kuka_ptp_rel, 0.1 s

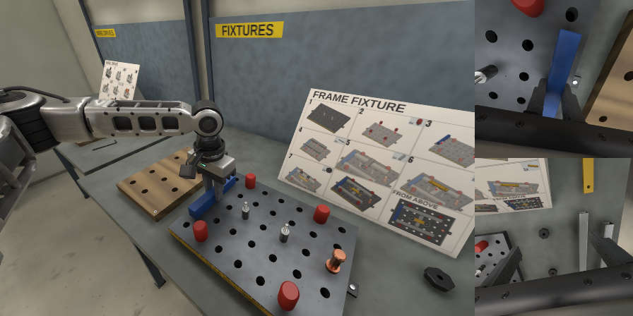R joints 140 57 -127 93 -65 96 -140, 432 -339 216, 0 0 -100, -20 -98 0, 110. L joints 98 48 -100 108 94 -85 42, 428 198 52, 0 0 -100, 29 96 0, 24. Torso joints 355. Base. Head 19 34. Camera 124 29 396, 78 27 -56, 32 -95 0

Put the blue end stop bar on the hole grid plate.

L: GRIP(11.0)
